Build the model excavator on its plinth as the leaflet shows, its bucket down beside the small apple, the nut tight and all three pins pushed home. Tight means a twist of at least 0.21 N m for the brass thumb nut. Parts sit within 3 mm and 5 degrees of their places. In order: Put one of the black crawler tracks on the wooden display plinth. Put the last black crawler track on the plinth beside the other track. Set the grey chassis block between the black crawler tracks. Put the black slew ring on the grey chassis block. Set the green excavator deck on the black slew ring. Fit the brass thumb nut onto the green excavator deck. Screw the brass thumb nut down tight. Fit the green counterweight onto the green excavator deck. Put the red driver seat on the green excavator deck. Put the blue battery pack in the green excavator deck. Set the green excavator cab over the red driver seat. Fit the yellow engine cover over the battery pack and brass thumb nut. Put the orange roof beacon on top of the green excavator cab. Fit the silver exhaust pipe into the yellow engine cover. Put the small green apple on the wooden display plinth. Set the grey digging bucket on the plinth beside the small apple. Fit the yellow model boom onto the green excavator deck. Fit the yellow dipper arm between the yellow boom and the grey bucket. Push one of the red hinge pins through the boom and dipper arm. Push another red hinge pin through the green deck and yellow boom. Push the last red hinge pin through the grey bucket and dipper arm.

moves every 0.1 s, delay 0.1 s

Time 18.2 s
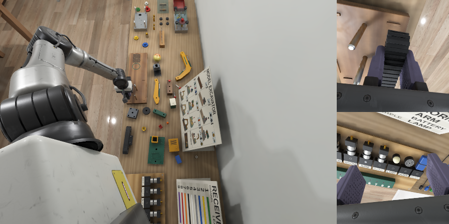C569 R509684171499600498551499414094e441622130 L435718365500600500400500496025e401600347 E561569

hold
hold
L500502501
L501504501
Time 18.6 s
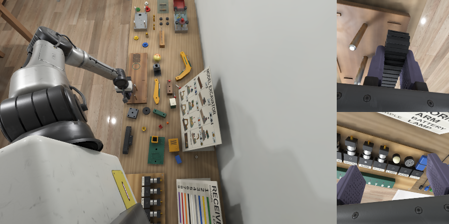C569 R509684171499600498551499414094e441622130 L435718365500600500400500496025e401600346 E561569

L502505501
L502505501
L501505501
L501505501
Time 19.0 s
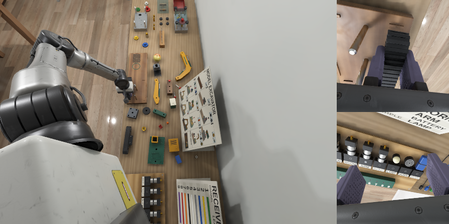C569 R509684171499600498551499414094e441622130 L436720366500600500400500496025e402603346 E561569

L502505501
L502505501
L500504501
L499503501
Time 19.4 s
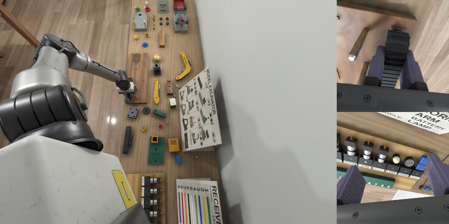C569 R509684171499600498551499414094e441622130 L437723366500600500400500496025e403605345 E561569

L500503500
L500502500
L498501500
L497501501
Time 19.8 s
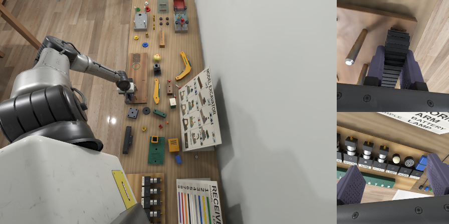C569 R509684171499600498551499414094e441622130 L436724366500600500400500496025e403606344 E561569

L499501501
L500501500
hold
hold
hold
L500500500
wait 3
L500500500500500500517
hold
hold
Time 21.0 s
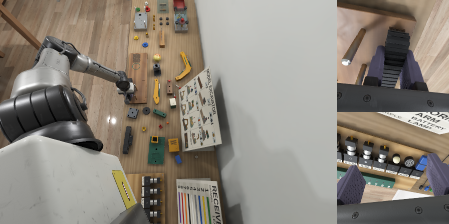C569 R509684171499600498551499414094e441622130 L436724366500600500400500496025e403606344 E561569

hold
hold
hold
hold
L500498500
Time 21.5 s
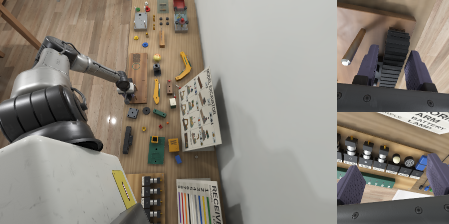C569 R509684171499600498551499414094e441622130 L436724366500600500400500496042e403606344 E561569

L500495499
L500488496
L500480490
L500475481
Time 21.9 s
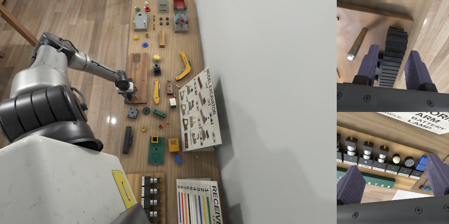C569 R509684171499600498551499414094e441622130 L436719364500600500400500496042e401601346 E561569

L501475470
L502482459
L502492450
L502501445
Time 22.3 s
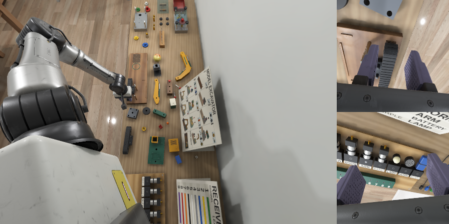C569 R509684171499600498551499414094e441623130 L437711347500600500400500496042e398593347 E561569

L502508442499501500500
L502512442500502500500
L502513442500502500500
L502512444500503500500
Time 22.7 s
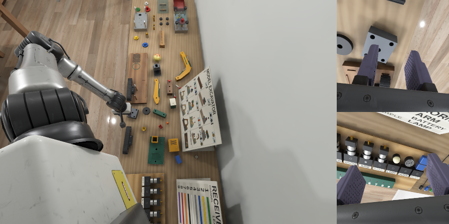C569 R509684171499600498551499414094e441623130 L438715322500600500400500499042e393603339 E561569

L503512447500503500500
L502510453500503500500
L501508461499503500500
L501506474
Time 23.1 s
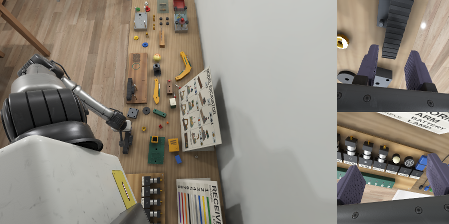C569 R509684171499600498551499414094e441622130 L439720302500600500400500503042e389614328 E561569

L501504484500501500500e500509492
L500502491
hold
hold
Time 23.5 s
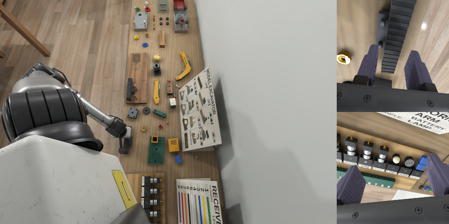C569 R509684171499600498551499414094e441622130 L439721297500600500400500504042e389617325 E561569

hold
L501502504
L501504509
L501507512
L500510513
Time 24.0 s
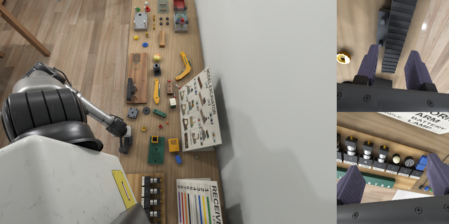C569 R509684171499600498551499414094e441622130 L439722300500600500400500504042e390617326 E561569

L500513511
L501514508
L501511505
L500507503
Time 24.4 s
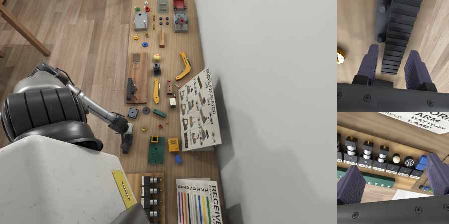C569 R509684171499600498551499414094e441622130 L439728304500600500400500504042e391619326 E561569

L500504502
hold
hold
hold
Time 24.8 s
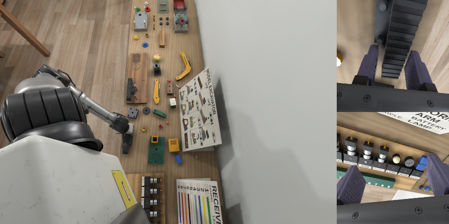C569 R509684171499600498551499414094e441622130 L440729304500600500400500504042e392620325 E561569

L499500500500500500472
hold
L500500500
hold
hold
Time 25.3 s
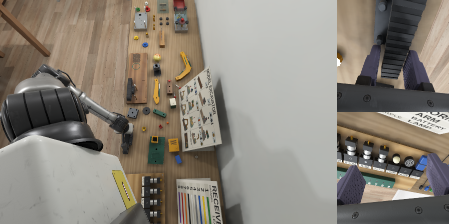C569 R509684171499600498551499414094e441622130 L439729304500600500400500504028e392620325 E561569

hold
L500499500
L502496501500502500500
L505492502500505500500
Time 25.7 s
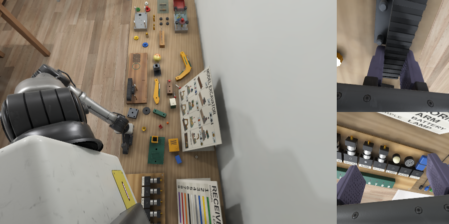C569 R509684171499600498551499414094e441622130 L439729304500600500400500505025e392619326 E561569

L513487505500512500500
L520483509500519500500
L529480515500529500500
L533480519499536500500
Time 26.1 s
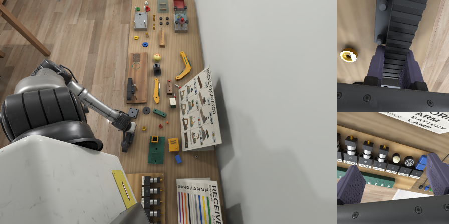C569 R509684171499600498551499414094e441622130 L446723307500600500404500527025e397617333 E561569

L533481522499540500500
L530483524500542500500
L526484525500543500500
L523484526500543500500
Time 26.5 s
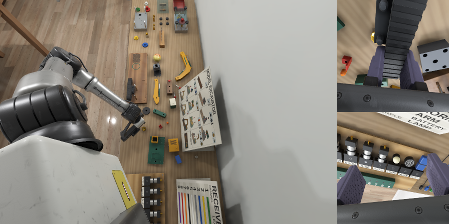C569 R509684171499600498551499414094e441622130 L460715317500600500437500578025e406612343 E561569

L519485527500542500500
L516485528500542500500
L512485530500543501500
L508484532500543501500
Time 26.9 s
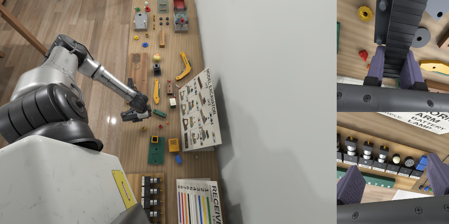C569 R509684171499600498551499414094e441622130 L468708329500600500497500600025e412605350 E561569

L504485533500543500500
L500485534500543500500
L496487535500543500500
L494491536500543500500
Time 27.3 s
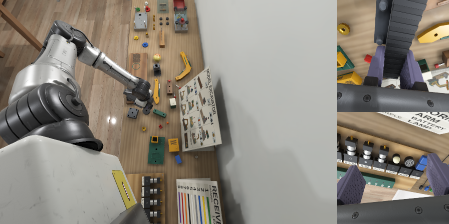C569 R509684171499600498551499414094e441622130 L469702344500600500558500581025e413596354 E561569

L490500535500541500500
L488509533501538500500
L487520529501533500500
L488529525500527501500
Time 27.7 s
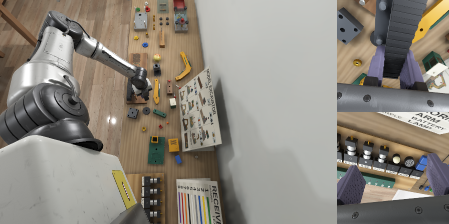C569 R509684171499600498551499414094e441622130 L464703358500600500594500535025e414594355 E561569

L490532519500521501500
L492529513501514500500e512518497
L493521508501509500500
L496513506501505500500
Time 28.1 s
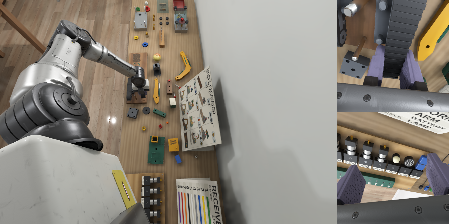C569 R509684171499600498551499414094e441622130 L460716366500600500600500508025e418602354 E561569

L498506503
L499501501500501500500
hold
hold
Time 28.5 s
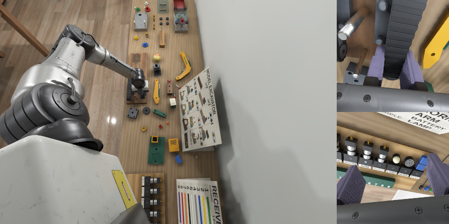C569 R509684171499600498551499414094e441623130 L459719367500600500600500505025e419603353 E561569

L500500500
L500502500
L499504500
L499505499
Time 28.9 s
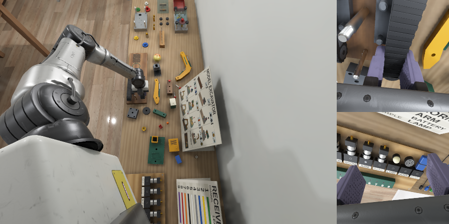C569 R509684171499600498551499414094e441623130 L459720367500600500600500505025e419604353 E561569

L499505499
L498505500
L498505500
L499504500
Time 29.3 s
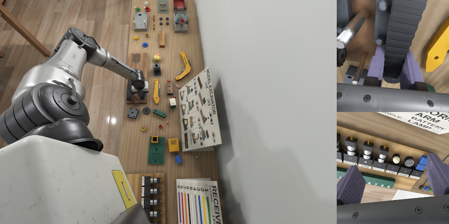C569 R509684171499600498551499414094e441623130 L458722367500600500600500505025e420606352 E561569

L500503500501501500500
L500503501
L501503500500500500500
L502502500
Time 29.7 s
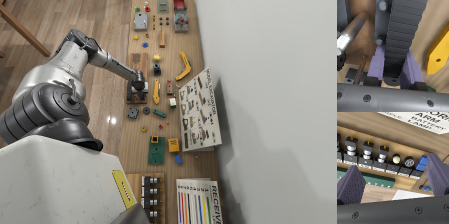C569 R509684171499600498551499414094e441623130 L459724367500600500600500504025e420607352 E561569

L502501500
L501501501
hold
hold
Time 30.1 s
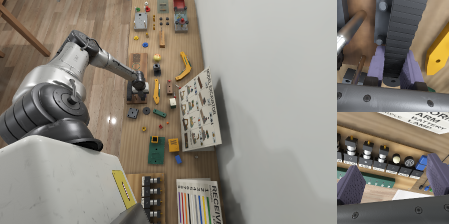C569 R509684171499600498551499414094e441622130 L459724367500600500600500504025e421607352 E561569

L501501500500500500520
hold
hold
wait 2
L500501500
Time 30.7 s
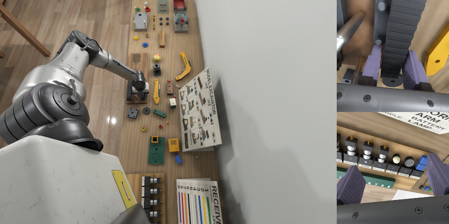C569 R509684171499600498551499414094e441623130 L459724367500600500600500504043e421608352 E561569

hold
hold
L500499500
L500496500
L500491499
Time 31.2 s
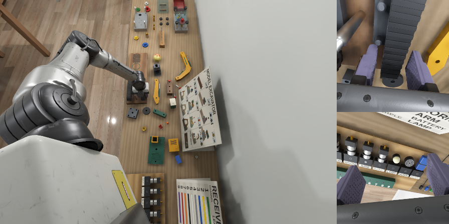C569 R509684171499600498551499414094e441623130 L459724367500600500600500504045e421607352 E561569

L501483495500501500500
L503477490500502500500
L503475482500504500500
L502479474500506500500
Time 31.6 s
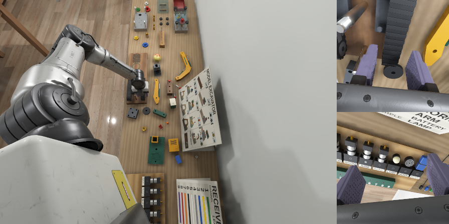C569 R509684171499600498551499414094e441623130 L460716364500600500600500502045e417600354 E561569

L496491467500508500500
L489505465500509500500
L480516467500510500500
L475522472499510500500
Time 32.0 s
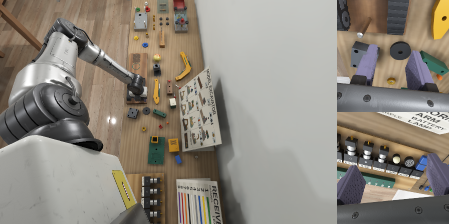C569 R509684171499600498551499414094e441623130 L457714350500600501599500489045e413599353 E561569

L474520480499508500500
L477515487500505500500
L483510493500503500500
L489506497500502500500
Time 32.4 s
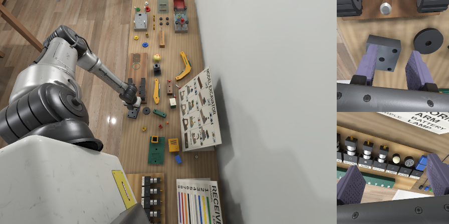C569 R509684171499600498551499414094e441623130 L447722342500600500598500479045e411603351 E561569

hold
hold
hold
hold
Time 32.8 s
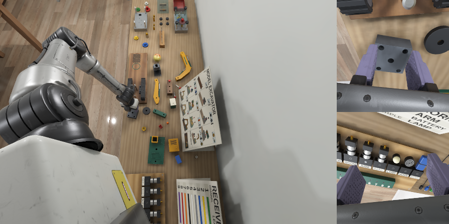C569 R509684171499600498551499414094e441623130 L445723341500600500598500478045e411603350 E561569

L500500500500500500529
L500501499
L499502498
L499503495
L499504494
L499506493
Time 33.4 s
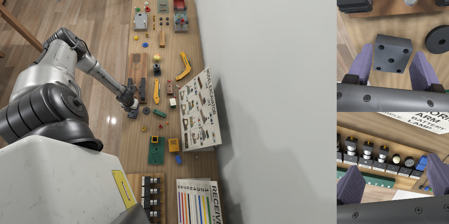C569 R509684171499600498551499414094e441623130 L445724340500600500598500478067e411604350 E561569

L498508493
L498512494
L499514495
L499512495
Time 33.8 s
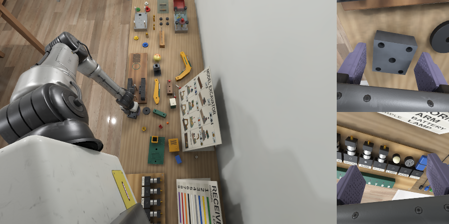C569 R509684171499600498551499414094e441623130 L444728337500600500598500478074e412608348 E561569

L499509497
hold
hold
hold
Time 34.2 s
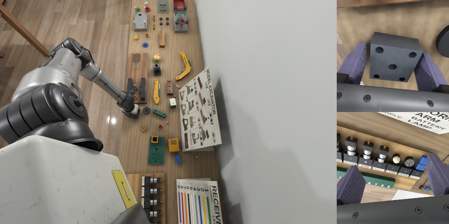C569 R509684171499600498551499414094e441622130 L444731336500600500598500478074e412610347 E561569

hold
hold
L500500500500500500472
hold
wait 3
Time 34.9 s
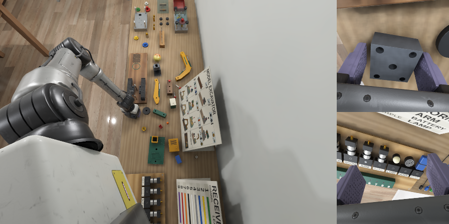C569 R509684171499600498551499414094e441623130 L444731336500600500598500478065e412610347 E561569

hold
hold
hold
L499498501
L499494501500498500500
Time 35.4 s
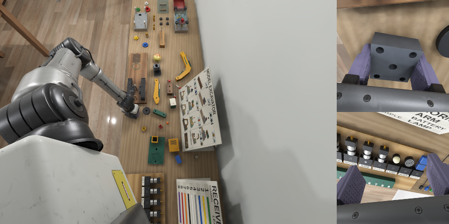C569 R509684171499600498551499414094e441623130 L444731336500600500598500478057e412610347 E561569

L497485505500494500500
L494475510500489500500
L491466516500481500500
L489460522500474500500
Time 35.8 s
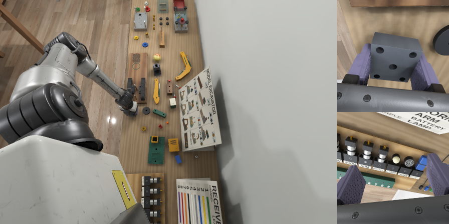C569 R509684171499600498551499414094e441622130 L442723339500600500600500491057e408600350 E561569

L489461527500468500500
L491467530499464500500
L495475530499462500500
L498482531500462500500
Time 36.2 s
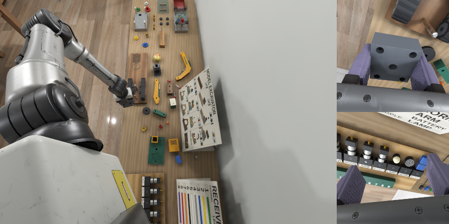C569 R509684171499600498551499414094e441623130 L437707351500600500592500540057e405585353 E561569

L502487531501462500500
L505490531500461500500
L509494531500461500500
L513498530500462500500
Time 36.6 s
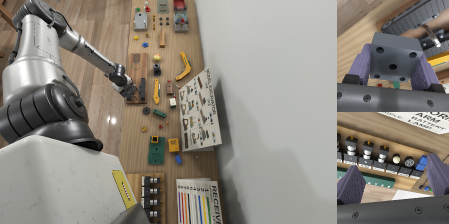C569 R509684171499600498551499414094e441622130 L439702365500600500553500584057e405582354 E561569

L516502526501465500500
L515506522501470500500
L513508517500477500500
L510507511500485500500
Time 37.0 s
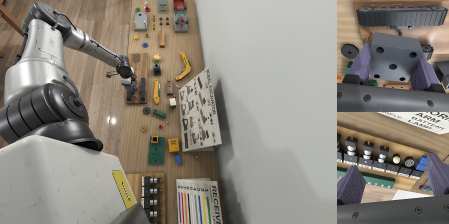C569 R509684171499600498551499414094e441623130 L445703375500600500506500600057e408589354 E561569

L505504506500492500500
L502502502
hold
hold
